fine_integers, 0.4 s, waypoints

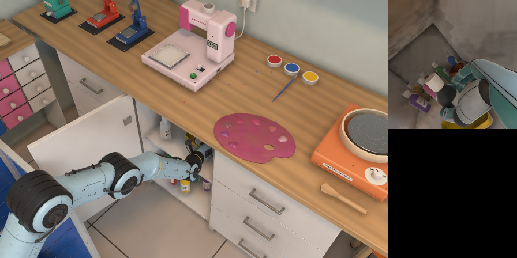R 168 920 110, -73 61 -29, 64 77 0, 44, tips 19 24 148, 24 85 149, 4 85 149, -15 83 144, -33 81 130. Camera 802 67 1365, -41 50 -76, 77 63 0
16807,92015,11040,-6495,-17825,-4750,4398,1854,2351,14803,2440,8516,14906,432,8544,14930,-1497,8271,14437,-3279,8085,13028

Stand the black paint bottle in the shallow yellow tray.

16125,90985,8779,-6498,-17823,-4750,2957,1930,4266,14366,2412,7386,14648,473,7790,14805,-1480,8109,14401,-3275,8071,13027
